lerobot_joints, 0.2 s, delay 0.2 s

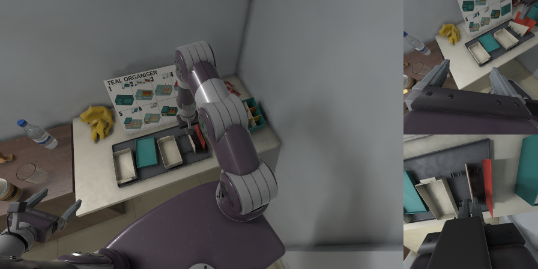R joints 6 61 5 99 0 15 4, 463 -232 119, 0 0 -100, -18 -98 0, 10. L joints 54 12 38 128 92 51 -18, 335 273 304, 66 -42 -63, -69 -67 -27, 94. Torso joints 880. Base. Head -30 59. Camera 1 -33 920, 44 -26 -86, -50 -87 0
{"right_j1.pos": 6.2, "right_j2.pos": 60.8, "right_j3.pos": 4.9, "right_j4.pos": 98.8, "right_j5.pos": 0.0, "right_j6.pos": 15.4, "right_j7.pos": 3.9, "right_grip.pos": 11, "left_j1.pos": 54.5, "left_j2.pos": 11.8, "left_j3.pos": 38.2, "left_j4.pos": 128.5, "left_j5.pos": 91.5, "left_j6.pos": 51.1, "left_j7.pos": -18.4, "left_grip.pos": 100, "t1.pos": 880.0, "forward.pos": 0.0, "left.pos": 0.0, "turn_left.pos": 0.0, "pan.pos": -30.0, "tilt.pos": 59.0}

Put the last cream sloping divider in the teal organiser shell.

{"right_j1.pos": 6.3, "right_j2.pos": 62.4, "right_j3.pos": 5.2, "right_j4.pos": 97.5, "right_j5.pos": 0.0, "right_j6.pos": 14.6, "right_j7.pos": 3.8, "right_grip.pos": 11, "left_j1.pos": 54.4, "left_j2.pos": 11.8, "left_j3.pos": 38.2, "left_j4.pos": 128.5, "left_j5.pos": 91.6, "left_j6.pos": 51.1, "left_j7.pos": -18.4, "left_grip.pos": 100, "t1.pos": 879.9, "forward.pos": -0.1, "left.pos": 0.0, "turn_left.pos": 0.0, "pan.pos": -30.0, "tilt.pos": 59.0}
